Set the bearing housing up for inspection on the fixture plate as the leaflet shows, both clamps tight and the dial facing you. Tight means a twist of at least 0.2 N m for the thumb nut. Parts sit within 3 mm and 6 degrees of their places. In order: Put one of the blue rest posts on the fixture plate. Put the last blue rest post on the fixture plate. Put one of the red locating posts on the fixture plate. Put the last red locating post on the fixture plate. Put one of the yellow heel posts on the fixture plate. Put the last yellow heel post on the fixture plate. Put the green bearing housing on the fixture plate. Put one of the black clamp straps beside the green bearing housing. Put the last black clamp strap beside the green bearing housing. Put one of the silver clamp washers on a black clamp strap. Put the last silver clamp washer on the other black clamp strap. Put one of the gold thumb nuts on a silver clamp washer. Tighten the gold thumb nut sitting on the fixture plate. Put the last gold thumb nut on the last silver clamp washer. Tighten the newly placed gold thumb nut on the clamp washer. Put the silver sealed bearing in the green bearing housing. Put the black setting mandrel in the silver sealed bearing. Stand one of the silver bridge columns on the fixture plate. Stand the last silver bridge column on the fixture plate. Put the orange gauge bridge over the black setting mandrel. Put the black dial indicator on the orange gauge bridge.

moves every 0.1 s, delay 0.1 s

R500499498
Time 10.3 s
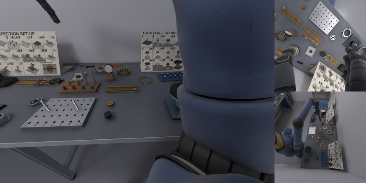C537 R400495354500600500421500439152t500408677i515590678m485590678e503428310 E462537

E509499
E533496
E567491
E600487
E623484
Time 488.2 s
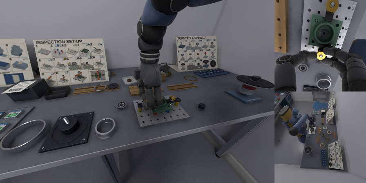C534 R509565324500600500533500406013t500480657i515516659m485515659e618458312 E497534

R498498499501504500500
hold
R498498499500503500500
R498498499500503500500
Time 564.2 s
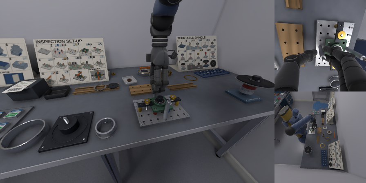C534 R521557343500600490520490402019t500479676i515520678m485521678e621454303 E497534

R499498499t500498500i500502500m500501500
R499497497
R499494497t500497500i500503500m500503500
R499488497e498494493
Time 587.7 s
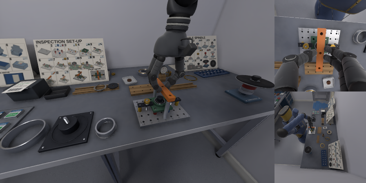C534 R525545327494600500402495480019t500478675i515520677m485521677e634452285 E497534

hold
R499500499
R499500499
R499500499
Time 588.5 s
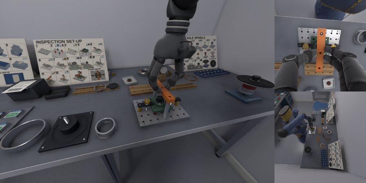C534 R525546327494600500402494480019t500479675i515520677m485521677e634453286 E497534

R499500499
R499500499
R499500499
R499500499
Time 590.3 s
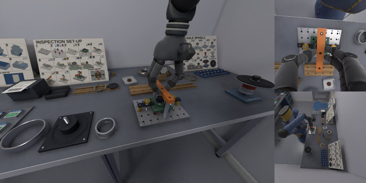C534 R525547327494600500402494480023t500477675i515522677m485522677e635453287 E497534

R498497499t500498500i500503500m500503500
R498495498t500496501i500504501m500503501
R499490498m500503501
R499485499t500497501e499495491
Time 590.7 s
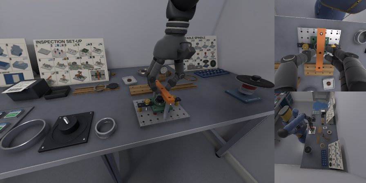C534 R524546327494600500402495480030t500473675i515526677m485526677e634453286 E497534

R500480504m500502500
R501477509i500501500
R501483508t500499500m500501500
R500492503
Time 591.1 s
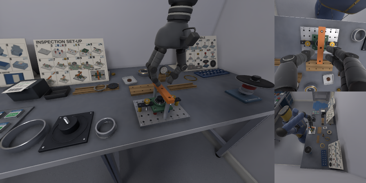C534 R525538329494600500402494480033t500472676i515527678m485528678e633450283 E497534

hold
hold
R502498512500493499500
R505498525500486499500t500502500i500498500m500498500e494498504
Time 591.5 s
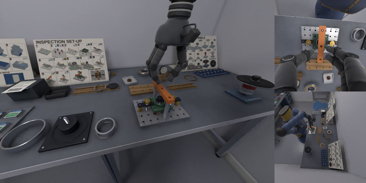C534 R525537330494600500402494479034t500471676i515528678m485528678e633450282 E497534

R506499530500483500500t500499500i500501500m500501500
R506500527501482500500t500502500i500498500m500498500
R506499525501482500500t500500501i500501500m500500501
R506499523501482499500e492496504
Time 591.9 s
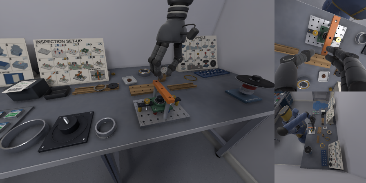C534 R529537342495600498411494455033t500472676i515527678m485527678e630449285 E497534

R505498522501483499500t500499500i500501500
R504498521501483499500
R504499521501482500500m500500499
R504499520501482500500e491496502
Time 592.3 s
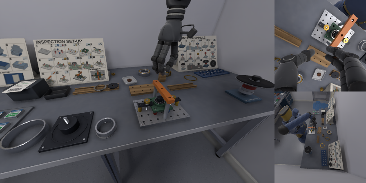C534 R531537352496600497425495434034t500471676i515528678m485527679e626448287 E497534

R505499519501483500500
R505498518501483499500
R505498518500483499500
R504499519500482499500
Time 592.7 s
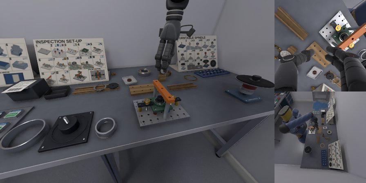C534 R534537360497600496445495417034t500471676i515528678m485527678e622446288 E497534

R504500520501482500500
R504500520501483500500e489496504
R505499520501483500500
R505498520501483499500
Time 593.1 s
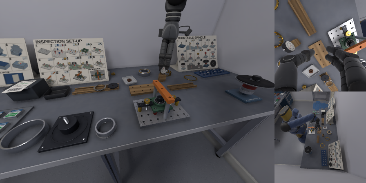C534 R536537368497600495465494406034t500471676i515528678m485527678e616444291 E497534

R506499521501483499500
R505499522501483500500
R505499523500482500500
R506498524500482499500
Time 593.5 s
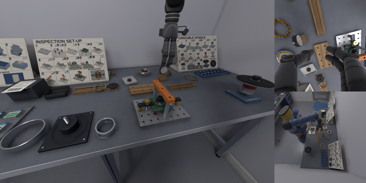C534 R539537377499600495490495401034t500471676i515528678m485527678e611442293 E497534

R506498527501483499500e486503516
R506499530501484500500
R508501532501489500500
R508502531501494500500
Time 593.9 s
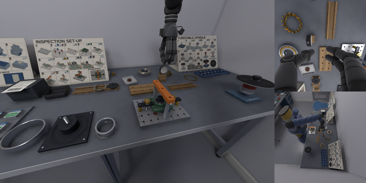C534 R542537391500600494518494402034t500471676i515528678m485527678e603442299 E497534

R506509525
R505519519
R501524510
R499525503
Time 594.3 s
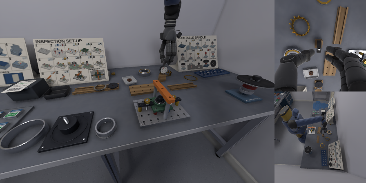C534 R545543401500600494521494402034t500471676i515528678m485527678e600445306 E497534

R499520499
R499517498
R499512499
R499508499
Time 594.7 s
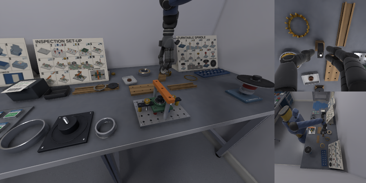C534 R545552401500600495521495402034t500471676i515528678m485527678e604449310 E497534

hold
R499500498
hold
hold
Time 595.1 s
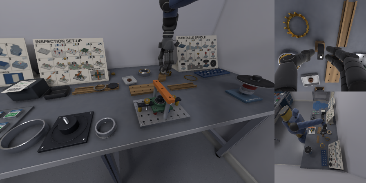C534 R545554401500600495520495402034t500471676i515528678m485527678e605450311 E497534

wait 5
R500498500t500502500i500498500m500499500
R501499500
Rt500503500i500497500m500497500
Rt500504500i500495500m500496500
R499498499t500504500m500496500
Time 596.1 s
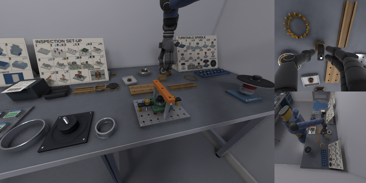C534 R546554402500600495520495402030t500473676i515526678m485526678e605450311 E497534

Rt500504500i500495500m500496500
Rt500504500i500495500m500496500
Rt500504500i500495500m500496500
Rt500504500i500495500m500496500
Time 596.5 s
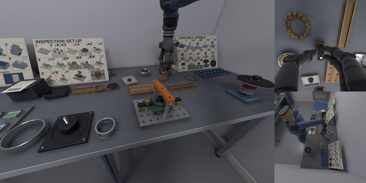C534 R546554402500600495520495402020t500478676i515520678m485521678e605450311 E497534

Rt500504500i500495500m500496500
Rt500499500i500501500m500496500
Rt500503499i500498499m500498499
Rt500507497i500495497m500496498
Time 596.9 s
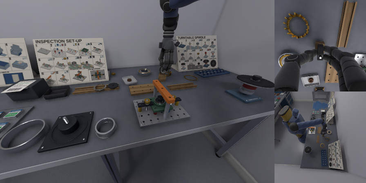C534 R546554402500600495520495402015t500480677i515518679m485518678e605450311 E497534

Rt500511496i500492497m500495498
hold
Rt500509497m500494498
hold
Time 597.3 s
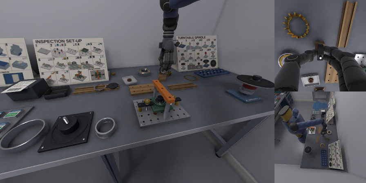C534 R546554402500600495520495402014t500481676i515517678m485518678e605450311 E497534

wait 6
R499498498
R499497498
R499496498
R499496499
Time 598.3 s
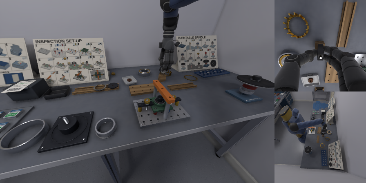C534 R546554401500600495520495402013t500482676i515517678m485518678e605450311 E497534

R499495499
R499494499
R499493499
R500492499
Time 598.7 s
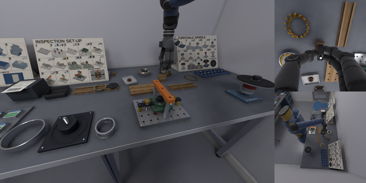C534 R545552401500600495520495402013t500482676i515517678m485518678e605450310 E497534

R500491499
R499491499
R499491499
R499490500
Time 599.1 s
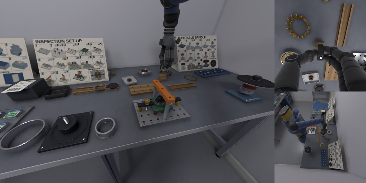C534 R546549401500600495520495402013t500482676i515517678m485518678e604449309 E497534

R499489499
R499488499
R499486498
R499485498500500499500
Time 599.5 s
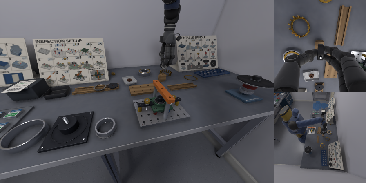C534 R546545401500600495521495402013t500482676i515517678m485518678e603447308 E497534

R499485499
R498484499e490493496
R499483500
R499484500
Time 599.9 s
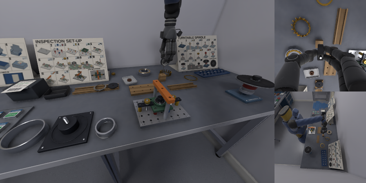C534 R546539401501600495520495402013t500482676i515517678m485518678e599444306 E497534

R499490500
hold
hold
hold
hold
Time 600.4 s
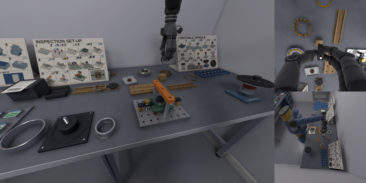C534 R546536402501600495521495402013t500482676i515517678m485518678e597443305 E497534

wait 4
R498492495
R497485490
R496478486
R495475483
R494475478
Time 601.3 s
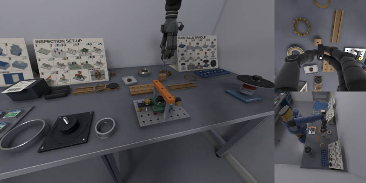C534 R545533399501600495520495402013t500482676i515517678m485518678e596440301 E497534

R493478474
R491483469e507493480
R490488466500501501500
R490491465
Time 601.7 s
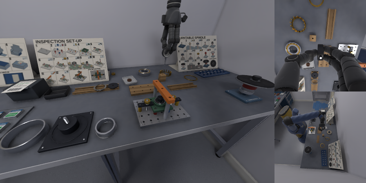C534 R542523388501600495521495402013t500482676i515517678m485518678e597436293 E497534

R491491466e513497483
R491492467
R490493466
R490495466500501501500
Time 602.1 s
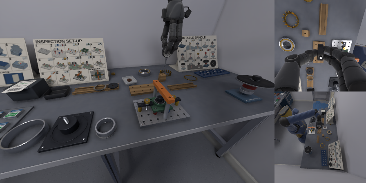C534 R538520374500600496520496402013t500482676i515517678m485518678e604435285 E497534

R491495466e516501485
R491496466
R489496466
R489497467
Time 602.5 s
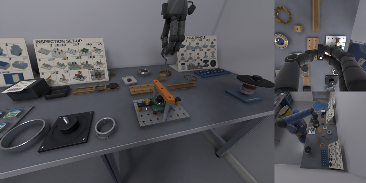C534 R535519362499600497519497402013t500482676i515517678m485518678e610435278 E497534

R490498466
R490498466500501501500e515503488
R490497466
R489497466
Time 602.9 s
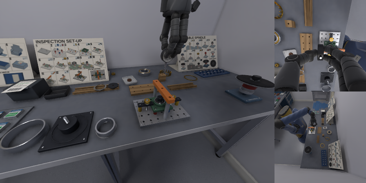C534 R531518348499600497519497402013t500482676i515517678m485518678e615436273 E497534

R490499467
R491501469
R492503473e510504495
R493506480
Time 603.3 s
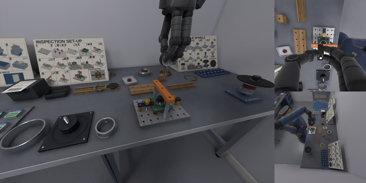C534 R527518334499600497518498402013t500482676i515517678m485518678e620437269 E497534

R495509488
R497510494
R498507497
hold
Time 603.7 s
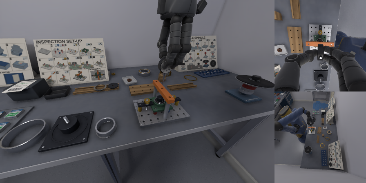C534 R524522327499600497518497402013t500482676i515517678m485518678e623439270 E497534

R499499498
hold
hold
hold
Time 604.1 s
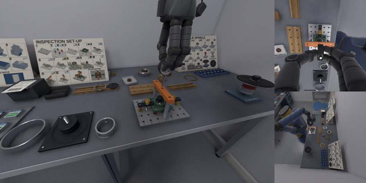C534 R524523327498600497518497402013t500482676i515517678m485518678e623439270 E497534

Ri500493498m500493497
hold
hold
hold
R499499499
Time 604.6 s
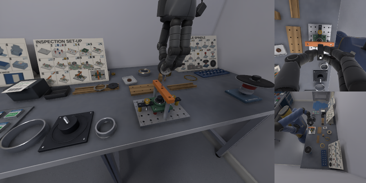C534 R524523327498600497518497402013t500482676i515517678m485518677e623439270 E497534

R499500500500499499500
R499501500499499498500
R499503499
R499504499
R500505499
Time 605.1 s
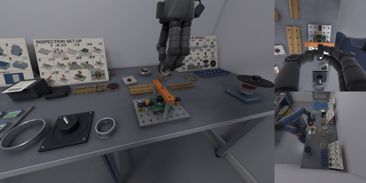C534 R524524327500600496519496402013t500481676i515517678m485518677e622439271 E497534

R500504499
R499504499
R499504499
R499504499
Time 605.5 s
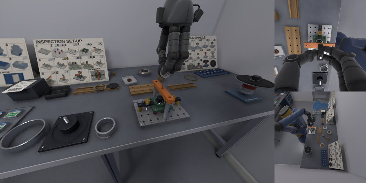C534 R525527327500600496519496402013t500481676i515517678m485518677e623440273 E497534

R500504499
R499504498
R499504498
R499502499
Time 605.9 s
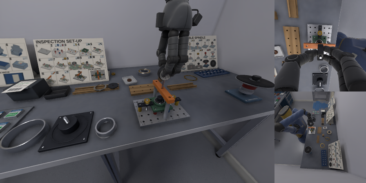C534 R525529327500600496519496402013t500481676i515517678m485518677e624441274 E497534

hold
hold
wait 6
R498499499
hold
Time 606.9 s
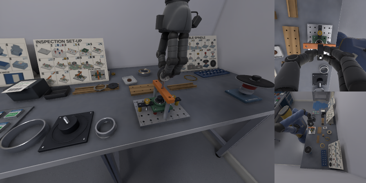C534 R525530327500600496519496402013t500481676i515517678m485518677e624441275 E497534

hold
hold
R499499499e502500497
hold
R499500498
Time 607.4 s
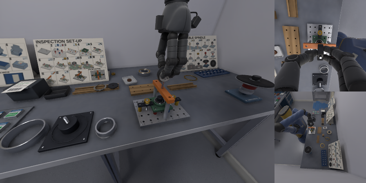C534 R524530327500600496519496402013t500481676i515517678m485518677e624441274 E497534

hold
R499500499
R499500499
R499501499
